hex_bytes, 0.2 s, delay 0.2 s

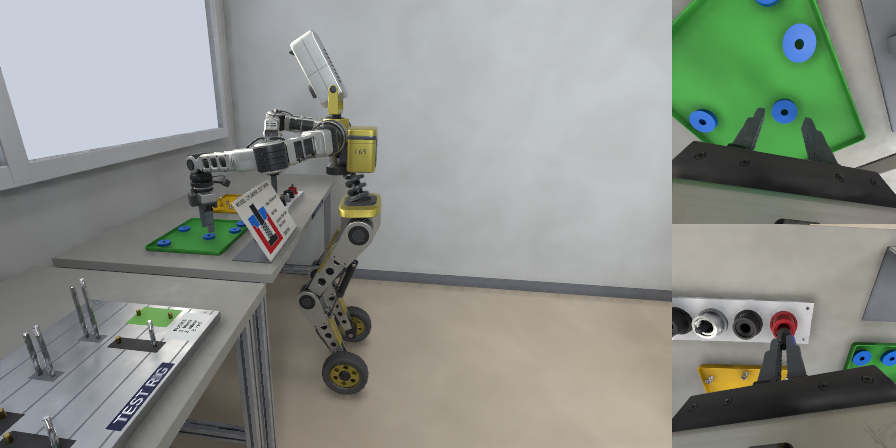R -248 352 1370, -1 100 0, 12 0 -99, 9. L -425 400 1080, 0 100 0, 60 0 -80, 52. Base. Camera 449, 0 34 94, 100 0 0

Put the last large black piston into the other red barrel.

81480282B800800800F23800800800800800800863800800800
